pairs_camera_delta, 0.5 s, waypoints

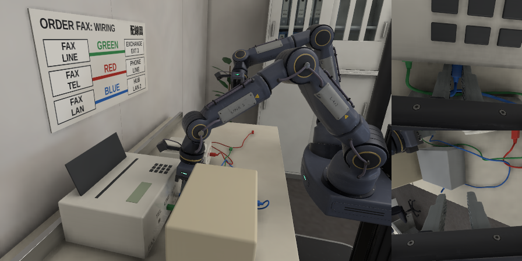R 148 -92 975, -19 90 -40, 16 43 89, 28. L -33 192 769, -15 91 38, 24 -33 91, 13. Base. Camera 492, 2 -94 -34

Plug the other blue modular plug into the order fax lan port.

R: position x=+0 y=+0 z=+0 rotation rx=+0.0 ry=-0.1 rz=+0.0 | L: position x=-2 y=+1 z=-2 rotation rx=-0.1 ry=+0.0 rz=+0.0 grip=-13 | base forward=+0 left=+0 turn_left=+0.0
